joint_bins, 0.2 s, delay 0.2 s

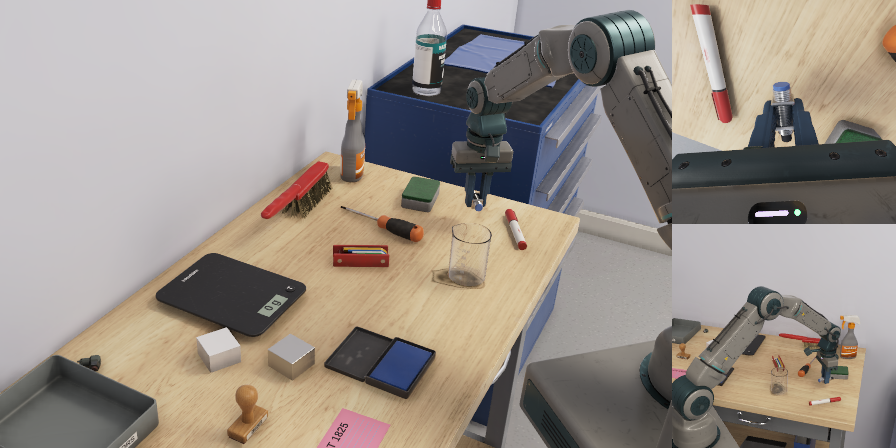R joints -11 45 -5 83 5 52 15, 648 79 59, 0 1 -100, 19 98 1, 17. Torso joints 555. Camera -600 745 821, 82 -25 -51, -27 -96 2

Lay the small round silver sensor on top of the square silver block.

128 128 128 128 128 128 128 1 128
